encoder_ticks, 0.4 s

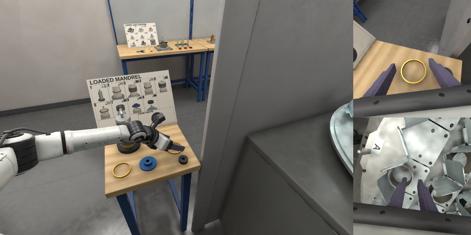R joints 103 68 -93 64 -94 97 -67, 491 -580 257, 7 -7 -100, 88 -46 9, 29. L joints 53 52 -73 84 -127 31 22, 644 280 37, 66 -24 -71, -34 -94 0, 89. Torso joints 403. Base. Camera 149 37 588, 73 34 -59, 42 -91 0
3225,2823,993,2778,984,3148,1284,29,2648,2641,1215,3001,608,2404,2296,89,403,0,0,2048

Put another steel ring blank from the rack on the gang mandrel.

3160,2834,985,2785,993,3073,1285,29,2627,2624,1213,2971,595,2375,2293,89,403,0,0,2048
